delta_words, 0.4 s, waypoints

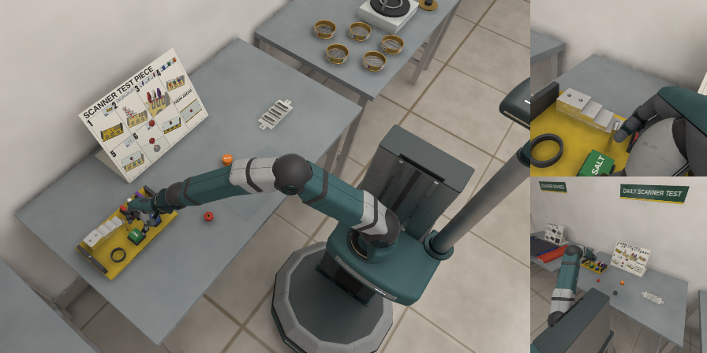R -350 1209 565, -27 90 -35, -79 0 61, 27, tips 15 17 125, 15 76 125, 7 43 74. Base. Camera 1301, 4 85 53, 100 -5 0

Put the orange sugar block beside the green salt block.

R right 7 up 12 tipaway 0t500500500i501500500m500500500 B500500500
